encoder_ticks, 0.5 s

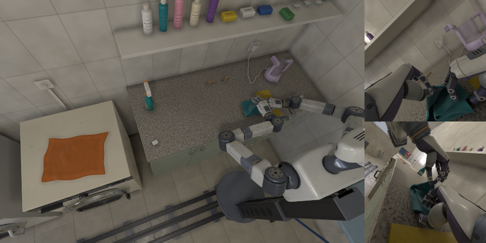R joints 60 61 -89 97 -15 27 76, 521 -152 25, 21 52 -83, 31 77 56, 26, tips 15 27 124, 21 67 125, 4 67 125, -13 68 121, -28 70 109. L joints 55 9 -85 109 -15 -94 82, 535 -82 102, 56 -3 -83, -82 4 -56, 22, tips 25 -35 126, 21 -51 123, 4 -93 126, -12 -94 122, -28 -95 107. Torso joints 754. Base. Camera 123 729 1196, 37 -23 -90, -34 -94 10
2728,2740,1030,3153,1876,2350,2911,26,15,27,124,21,67,125,4,67,125,-13,68,121,-28,70,109,2675,2156,1086,3284,1878,973,2976,22,25,-35,126,21,-51,123,4,-93,126,-12,-94,122,-28,-95,107,754,0,0,2048

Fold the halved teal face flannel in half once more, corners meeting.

2747,2729,1025,3136,1871,2358,2928,26,15,26,124,21,67,125,4,67,125,-13,68,121,-28,71,109,2675,2156,1086,3284,1878,973,2976,7,25,-38,125,20,-47,122,4,-93,126,-12,-94,122,-28,-95,107,754,0,0,2048
